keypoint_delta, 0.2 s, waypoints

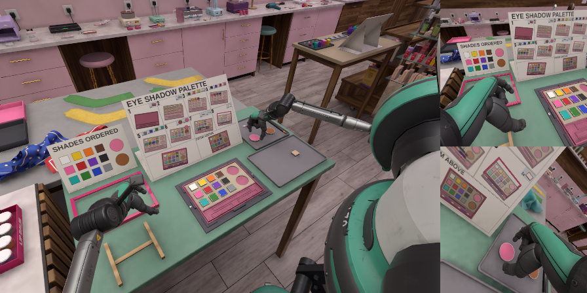R 174 620 806, 0 100 0, -60 0 80, 36, tips 15 12 124, 15 82 126, 6 44 74, -10 41 66, -21 39 59. L -189 551 392, 46 82 34, 60 0 -80, 45, tips 15 -6 124, 15 -87 126, 6 -44 74, -10 -40 66, -22 -39 59. Base. Camera 658, 2 66 75, 100 -3 0

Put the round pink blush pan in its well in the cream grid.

R500508499497501506503500499t500500500i500500500m500500500r500500500l500500500 L500500500t500500500i500500500m500500500r500500500l500500500 B500500500
